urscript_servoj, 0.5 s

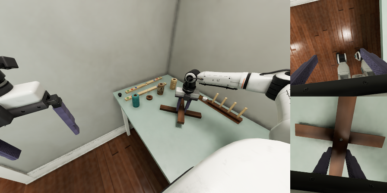R joints 89 78 -104 91 -91 75 -119, 422 -492 70, 0 0 -100, -73 -68 0, 40. L joints 119 36 -98 108 -65 92 -110, 398 130 297, 0 0 -100, 0 -100 0, 128. Torso joints 347. Base. Head -30 39. Camera 144 -43 567, 67 -39 -63, -50 -87 0
servoj([1.5587, 1.3568, -1.8199, 1.5938, -1.5819, 1.3086, -2.0786]) # right
rq_move(176) # right
servoj([2.0792, 0.6265, -1.7130, 1.8781, -1.1324, 1.6023, -1.9125]) # left
rq_move(0) # left
set_torso([0.347])
set_base([0.000, 0.000, 0.0000])
set_head([-0.5211, 0.6839])

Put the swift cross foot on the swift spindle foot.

servoj([1.5411, 1.3488, -1.8248, 1.5834, -1.5852, 1.2858, -2.0792]) # right
rq_move(196) # right
